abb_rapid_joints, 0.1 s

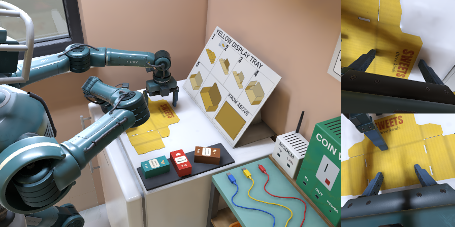R joints 94 -12 -108 82 -117 84 -67, 473 115 24, 56 -13 -82, -22 -97 0, 80. L joints 88 7 -97 40 -85 87 -71, 613 108 19, -5 1 -100, 97 -22 -5, 110. Torso joints 344. Base. Camera -17 -833 893, 46 63 -63, 81 -58 1
T_ROB_R: MoveAbsJ [94.2,-12.2,-108.0,82.0,-116.8,83.9,-67.3], vmax, fine, tool0;
T_ROB_R: g_MoveTo 80.0;
T_ROB_L: MoveAbsJ [88.1,7.4,-96.9,39.7,-84.5,86.6,-70.8], vmax, fine, tool0;
T_ROB_L: g_MoveTo 110.0;
Set_torso [343.6];
Set_base [0.0,0.0,0.0];

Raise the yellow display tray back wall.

T_ROB_R: MoveAbsJ [93.2,-12.6,-109.0,81.4,-117.5,83.1,-66.9], vmax, fine, tool0;
T_ROB_L: MoveAbsJ [87.4,7.2,-97.4,39.8,-85.0,86.2,-70.5], vmax, fine, tool0;
